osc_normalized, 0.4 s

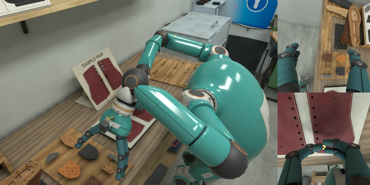R 361 121 884, -1 -1 -100, -11 -99 1, 1, tips 0 -11 129, 12 6 130, -12 8 131. L 244 625 1129, 19 54 -82, 98 -7 19, 126, tips 0 75 145, 12 -74 147, -12 -74 147. Base. Camera -17 894 1611, 37 -72 -58, -89 -46 0

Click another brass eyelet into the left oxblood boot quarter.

[-0.153, 0.410, -0.080, 0.000, 0.000, 0.000, 1.00, 0.000, 0.000, 0.000, 0.000, 0.000, 0.000, 0.000, 0.000, 0.000, 0.000, 0.000, 0.000, 0.000, 0.000, 0.000, -1.00, 0.000, 0.000, 0.000, 0.000, 0.000, 0.000, 0.000, 0.000, 0.000, 0.000, 0.000, 0.000]
